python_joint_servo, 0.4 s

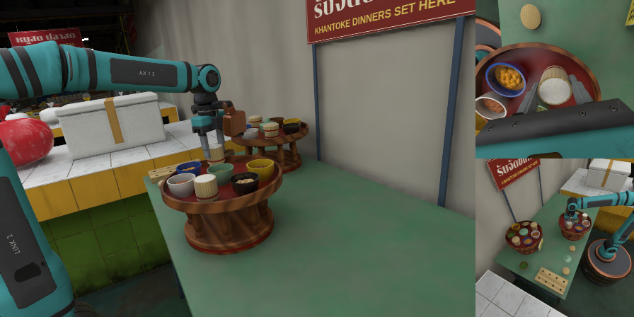R joints -16 -7 108 0 79 86, 558 145 210, 0 0 -100, 94 34 -1, 55. Base. Camera 233 -664 465, 42 85 -31, 87 -48 -13
arm.servo_j([-0.286, -0.126, 1.888, -0.003, 1.382, 1.508])
arm.gripper.move(0.055)
base.move(0.000, 0.000, 0.000)

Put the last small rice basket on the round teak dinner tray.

arm.servo_j([-0.288, -0.124, 1.912, -0.003, 1.349, 1.510])
arm.gripper.move(0.045)
